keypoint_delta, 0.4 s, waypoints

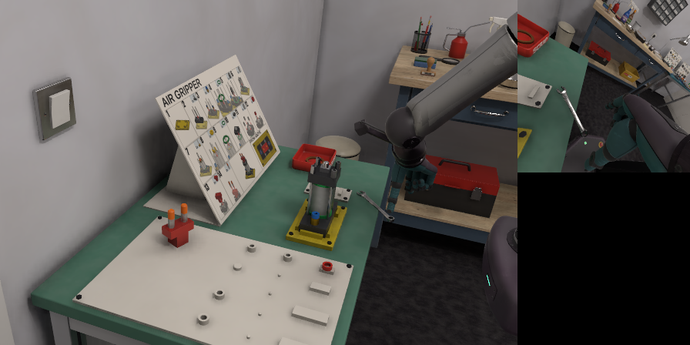R 354 534 956, 0 100 0, 62 0 79, 70, tips 15 -12 123, 16 103 125, 6 43 76, -10 40 66, -21 39 60. Base. Camera 588, 3 46 89, 100 -6 0

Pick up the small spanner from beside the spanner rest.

R504502504501496498488503483t500508501i499488500m500500498r500500500l500500500 B500500500
